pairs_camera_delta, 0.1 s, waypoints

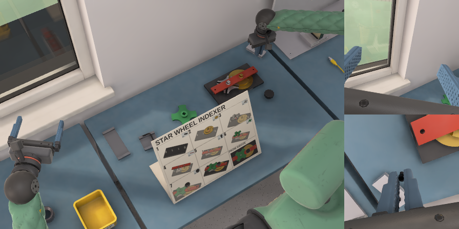R 388 -280 2027, 1 53 85, -93 32 -19, 9. L -382 25 1310, 6 -80 60, 99 10 4, 110. Base. Camera 1647, -1 -54 -84

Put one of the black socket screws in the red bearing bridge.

R: position x=-11 y=+26 z=-15 rotation rx=-0.2 ry=-8.0 rz=-12.4 grip=-8 | L: position x=+0 y=+0 z=+0 rotation rx=+0.0 ry=-0.1 rz=+0.0 | base forward=+0 left=+1 turn_left=+0.0
